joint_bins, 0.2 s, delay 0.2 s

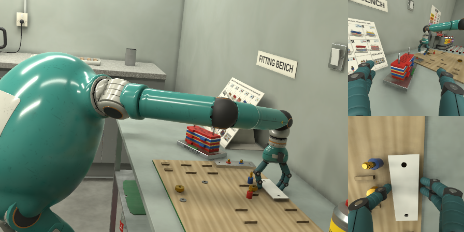R joints 76 90 -57 68 97 -80 33, 523 -568 25, 1 0 -100, 82 -57 0, 60, tips 0 -39 146, 12 38 147, -12 38 147. L joints 92 59 -77 80 9 39 157, 621 19 129, 18 -98 -9, -98 -18 0, 126, tips 0 75 145, 12 -74 147, -12 -74 147. Torso joints 367. Base. Camera -782 -1230 583, 73 64 -24, 67 -73 11

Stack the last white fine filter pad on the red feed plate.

128 128 128 128 128 128 128 108 128 127 128 128 129 128 128 132 128 128 128 128 128 128 128 128 255 128 128 128 128 128 128 128 128 128 128 128 128 128
